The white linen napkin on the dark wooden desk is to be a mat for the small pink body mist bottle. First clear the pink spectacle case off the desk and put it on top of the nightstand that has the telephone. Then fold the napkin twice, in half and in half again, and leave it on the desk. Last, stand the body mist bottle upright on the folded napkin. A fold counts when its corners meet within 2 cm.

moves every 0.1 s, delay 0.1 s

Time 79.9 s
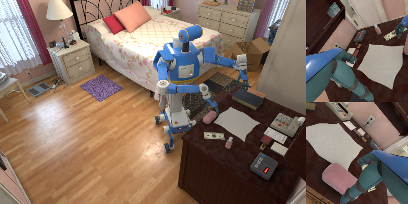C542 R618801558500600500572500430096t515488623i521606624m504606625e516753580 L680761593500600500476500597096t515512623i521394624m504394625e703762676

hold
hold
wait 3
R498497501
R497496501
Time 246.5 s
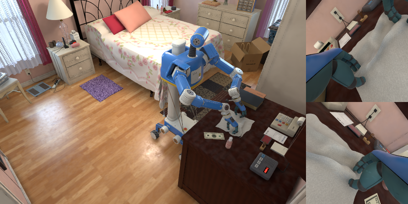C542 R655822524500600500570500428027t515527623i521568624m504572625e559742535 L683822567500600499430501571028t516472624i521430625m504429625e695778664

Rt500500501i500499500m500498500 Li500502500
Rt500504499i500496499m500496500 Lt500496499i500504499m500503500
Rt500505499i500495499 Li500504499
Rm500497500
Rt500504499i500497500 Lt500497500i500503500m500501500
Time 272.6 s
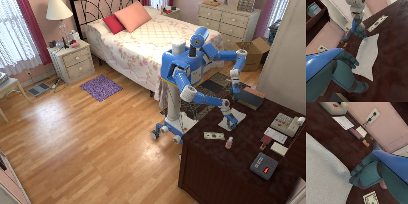C542 R654817528500600500570500429003t516532624i521549625m504551626e560734535 L675798597503600497493504600058t515489624i521417626m504417625e709747698

Rt500506499i500498499m500499499
Rt500510498i499496498m500498498
Rt501511497i499494497m500497498
hold
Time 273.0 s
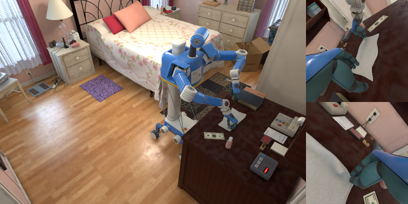C542 R654817528500600500570500429000t515534624i521549625m504550625e560734535 L675798597503600497493504600058t515489624i521417626m504417625e709747698

hold
Ri499494498
R500497501
R499493502
R498488502
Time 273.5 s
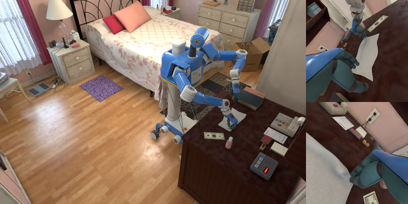C542 R654817528500600500570500429000t516535624i520549625m504549625e560734535 L675798597503600497493504600058t515489624i521417626m504417625e709747698

R497486502i500493497
R497485503
R498486503
R498488502
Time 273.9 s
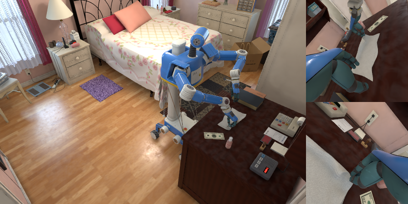C542 R653811529500600500570500429000t516535624i521549625m504549624e559732535 L675798597503600497493504600058t515489624i521417626m504417625e709747698

hold
R499497501
hold
hold
R499498501498500498500
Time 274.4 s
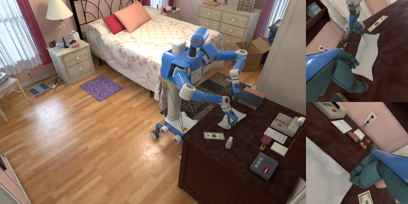C542 R653810529500600500570500428000t516535624i521549625m504549624e558730536 L675798597503600497493504600058t515489624i521417626m504417625e709747698

R498498502496500496500
R496498503493500493500
R496498504490500490500
R495498504488500488500
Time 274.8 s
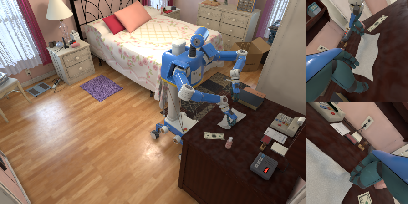C542 R653809530507599493570490429000t516535624i521549625m504549624e556731535 L675798597503600497493504600058t515489624i521417626m504417625e709747698

R495499505488500488500e490512498
R495498505487500487500e493515499
R496498505487500487500e494517499
R495499505487500487500e494519499
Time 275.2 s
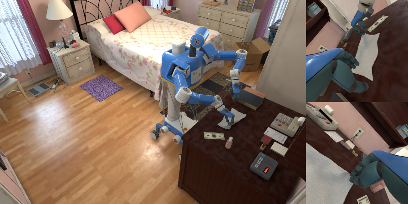C542 R652809531524594475566465433000t516535624i521549625m504549624e551736534 L675798597503600497493504600058t515489624i521417626m504417625e709747698

R496498504487500487500
R496499504488500488500
R497499504489500489500
R497499504491500492500
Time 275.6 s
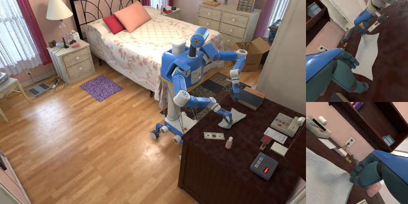C542 R651808532539583460558444440000t516535624i521549625m504549624e549744534 L675798597503600497493504600058t515489624i521417626m504417625e709747698

R498499503494500494500
hold
R499498501499500499500
hold
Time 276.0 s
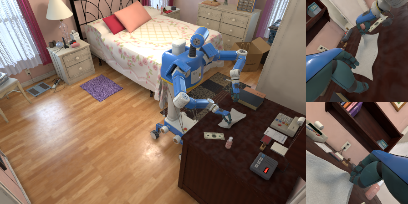C542 R650808532545577454553436445000t516535624i521549625m504549624e548749534 L675798597503600497493504600058t515489624i521417626m504417625e709747698

R499499501
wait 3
R500499500
hold
R500499500
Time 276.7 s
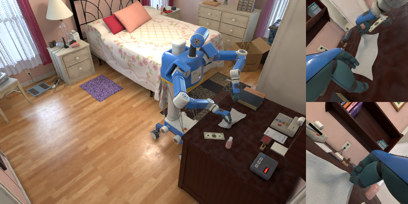C542 R650808532545577454553436445000t516535624i521549625m504549624e548749534 L675798597503600497493504600058t515489624i521417626m504417625e709747698

hold
hold
hold
hold
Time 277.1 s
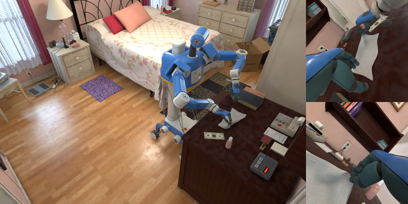C542 R651808532545577454553436445000t516535624i521549625m504549624e549749534 L675798597503600497493504600058t515489624i521417626m504417625e709747698

hold
R499499500t500507498i499496499m501500500
R500500500t499496500i500510502m500513502
Rt499481501i500527502m500528502
R500497500t499475501i500532500m500530500
R500490499i500523499
R500483500i500513498m500511499
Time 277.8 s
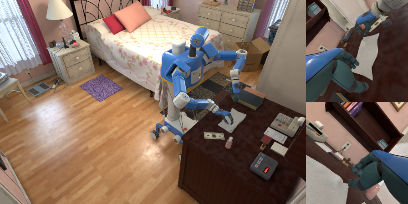C542 R651808532545577454553436445035t515521625i521571627m504573626e549749535 L675798597503600497493504600058t515489624i521417626m504417625e709747698

R499483500501498502500e496484499 Le500499499
R499486500502496504500
R498490500504492508500
R498492500506490511500
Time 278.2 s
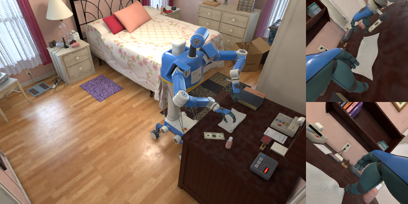C542 R651803531544578456556438446057t515511624i521583625m504583625e547744534 L675798597503600497493504600058t515489624i521417626m504417625e709746698

R498492499506488513500
R499493499507488513500
R499493500507488513500 L500499501
R499493500507487513500e498471504
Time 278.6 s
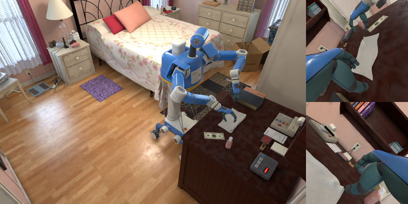C542 R650801531535588470574454451058t515510624i521583625m504583625e542734535 L674798597503600497493504600058t515489624i521417626m504417625e709746698

R499493500507487514500e504468505
R498493500508488514500e508468506
R499493501508488514500e514466508
R499493501507488513500e519463510
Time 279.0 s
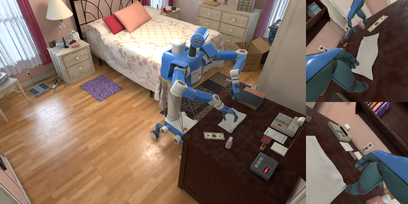C542 R649799532521596485589474462058t515510624i521583625m504583625e543722537 L675798597503600497493504600058t515489624i521417626m504417625e709746698

R499493501506489512500e522465511
R499494500506490511500e521473510
R499495500505492509500e515486506
R499496501504494507500
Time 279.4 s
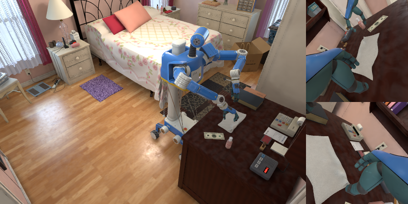C542 R648797532506600496597493476058t515510624i521583625m504583625e550708541 L675798597503600497493504600058t515489624i521417626m504417625e709746698

R499498502502496504500
hold
hold
hold
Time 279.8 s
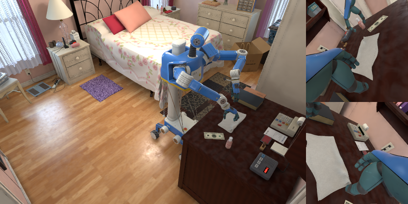C542 R648796532500600500598500481058t515510624i521583625m504583625e552707542 L675798597503600497493504600058t515489624i521417626m504417625e709746698

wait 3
R499498502
hold
hold
R499499501
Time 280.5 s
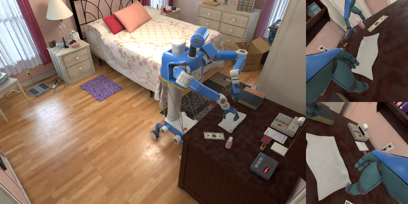C542 R648796532500600500598500481058t515510624i521583625m504583625e552707542 L675798597503600497493504600058t515489624i521417626m504417625e709746698

hold
R499499501501499500500 L499499500
R502500502500496500500 L498500497500502500500
R505501502500493500500 L496501494500505500500
R509503504500488500500 L494502490500509500500
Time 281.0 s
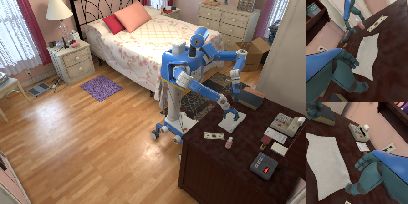C542 R649797533500600500599500485058t515510624i521583625m504583625e552708541 L674799596503600497494504600058t515489624i521417626m504417625e709746697

R511505504500485500500 L492503486501512500500
R513506505500483500500 L491504483501514500500
R513506505500482500500 L490504481500515500500
R513506506500481500500 L490505481500516500500
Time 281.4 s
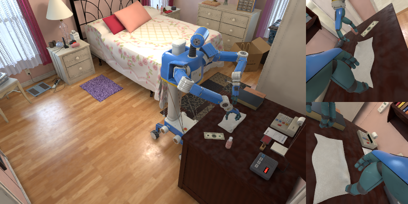C542 R654799534499600500600501506058t515510624i521583625m504583625e554716539 L671801590502600497512502599058t515489624i521417626m504417625e709748691

R514506506500480499500 L490505482501516500500
R514506506500480499500 L490505482501516500500
R514506506499481500500e519520499 L490505481501515501500
R514506507499481500500e524520500 L490505481500515501500
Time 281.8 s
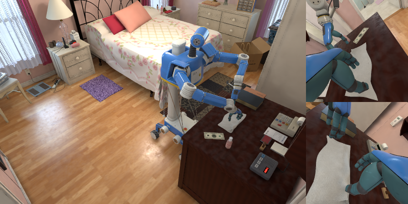C542 R659802536500600501595500530058t515510624i521583625m504583625e559727536 L668803583502600498531501595058t515489624i521417626m504417625e708750682

R514506507500481500500e524519502 L491504482500516500500
R513506507500481500500 L491505483501516500500
R512506507500481500500 L490506482501516500500
R511507507500481499500 L491508483500515500500
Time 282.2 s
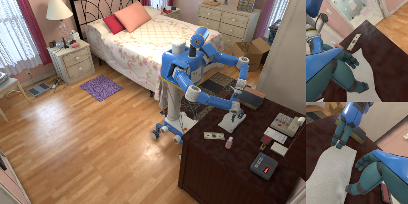C542 R665805539500600500584500555058t515510624i521583625m504583625e568735537 L664806575501600499552500586058t515489624i521417626m504417625e706752672

R511510508500483500500 L491511483500513500500
R514516513499487500500 L490516481500508500500
R515520517499493500500 L490519480
R511519516 L493517485
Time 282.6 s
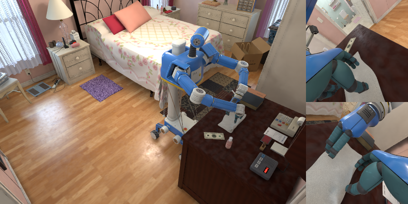C542 R671811543500600500567500574058t515510624i521583625m504583625e578742539 L660812566500600500566500575058t515489624i521417626m504417625e702757662

R506513512500499500500 L495510491
R502506507 L497504497
hold
hold
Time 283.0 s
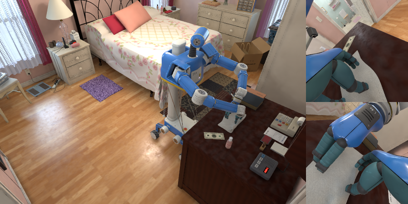C542 R674816547500600500566500575058t515510624i521583625m504583625e583746541 L658816562500600500566500575058t515489624i521417626m504417625e699761657

hold
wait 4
R499504500e503500502 L500505501
R498511500 L500512501
R498515501 L500516501
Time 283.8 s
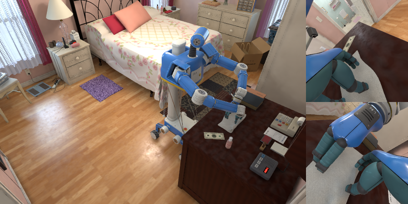C542 R674816547500600500566500575058t515510624i521583625m504583625e583746541 L658816562500600499566500575058t515489624i521417626m504417625e699761657

R499515501 L500514501
R499508501 L500508501
R499502501
hold
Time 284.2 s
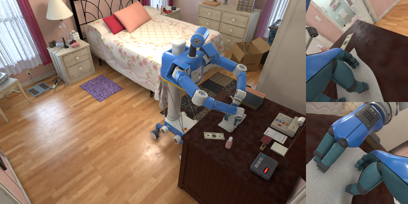C542 R673822547500600500566500575058t515510624i521583625m504583625e583749542 L658822562500600499566500575058t515490624i521417626m504417625e698764657

hold
Rt500506500i500495500m500495500 Lt500494500i500505500m500505500
hold
Ri500495500 Lm500505500
Rt501503500i500499500m500500501 Lt501498500i500501500m500501500
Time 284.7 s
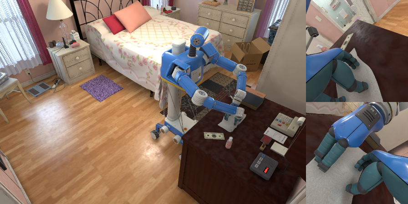C542 R673822547500600500566500575054t515512624i521581625m504581625e583749542 L658822562500600499566501575054t515488624i521418626m504419625e698764657

R499501500500500500500t501507499i500497500m500499500 Lt501494500i500503500m500501500
Rt501509499i500496500m500498500 Lt501491499i500505499m500502499
Rt501508499i500495500
Rt500506500i500495500m500497500 Lt501493499i500505499m500503499
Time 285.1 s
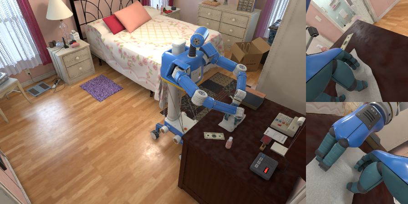C542 R673822547500600500566500575045t515518624i521577625m504578625e583749542 L658822562500600499566500575046t515483624i521422625m504422625e698764657

R499501500m500497500 Lm500503500
Rt500501500m500497500 Lt500498500i500502500
hold
Rm500498500 Lt500500501
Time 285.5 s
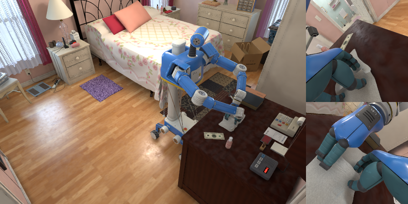C542 R673822547500600500566500575036t515523624i521573625m504575625e583749542 L658822562500600499566500575037t515478624i521426625m504425625e698764657

Rt500502500i500497500m500498500 Lt500497500i500502500m500501500
Rt500505500i500496500m500497500 Lt500495499i500504500m500502500
Lt500494499i500504500m500503500
Rt500506499i500496499m500497500 Li500504500
Rt500505499i500496499m500497500 Lt500496500m500502500
Ri500496499 Lt500497500i500504500m500502500
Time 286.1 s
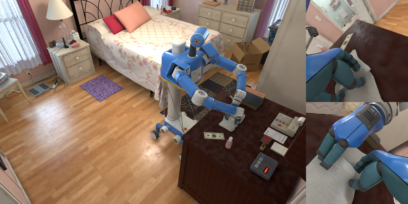C542 R673822547500600500566500575029t516527624i521570625m504571625e583749542 L658822562500600499566500575030t515474623i521429625m504428625e698764657

Rt500503500m500498500 Lt500497500m500502500
Ri500498500m500498500 Li500504500m500502500
Rt500503500i500498500m500498500 Lt500497500m500502500
Ri500498500m500498500 Li500504500m500503500
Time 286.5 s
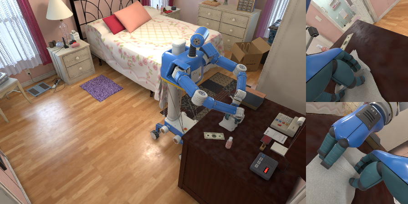C542 R673822547500600500566500575022t516530623i521566624m504569625e583749542 L658822562500600499566501575024t515470623i521432625m504430625e698764657

Rt500503500i500498500m500498500 Lt500497500
Ri500498500m500497500 Lt500497499i500504499m500503500
Rt500503499i500498500
Rt500503499i500497500 Lt500497500m500502500
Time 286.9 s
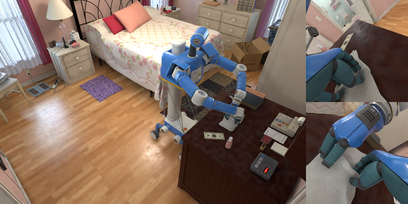C542 R673822547500600500566500575018t516532623i521564624m504567625e583749542 L658822562500600499566501575018t515467623i521435625m504433625e698764657

Rt500503499m500498500 Li500502500
hold
Rt500502500 Lt501498500i500503500m500502500
Rt500502500i500498500m500499500
Lt501498499i500503500m500502500
Rt500503500m500498500 Lt500497499i500503500m500502500
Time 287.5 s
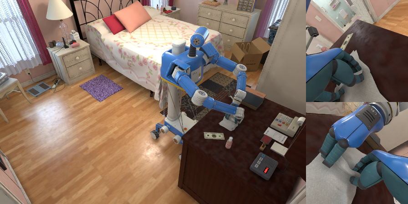C542 R673822547500600500566500575013t516534623i521561625m504564625e583749542 L658822562500600499566501575011t515464623i521438624m504437625e698764657

hold
Ri500498500m500498500 Lt500498500
Rt500503499i500497499m500498500 Lm500501500
Lt501498500i500502500m500502500
Rt500504499i500497499m500498500
Li500503500
Lt500498499i500503499m500502499
Lt500497499
hold
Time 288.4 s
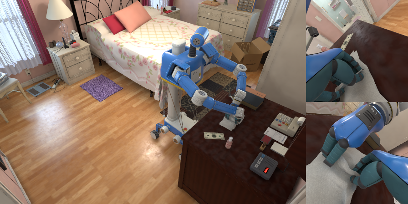C542 R673822547500600500566500575009t516536623i521560624m504561625e583749542 L658822562500600499566501575006t515462622i521442624m504440624e698764657

hold
Rt500505498i500496499m500498499 Lt501496499i500502499m500502500
Rt500510497i500493498m500497499 Lt501491497i500506498m500504499
Rt500511497i499492498 Lt501490497
Rm500497499
Rt501511496
Rt501512496i500492497m500497499 Li500506498
Rm500497499
Lt501494498i500503499m500501500
Lt500507501i500492501m500492501
Lt500522502i500480502m500481501
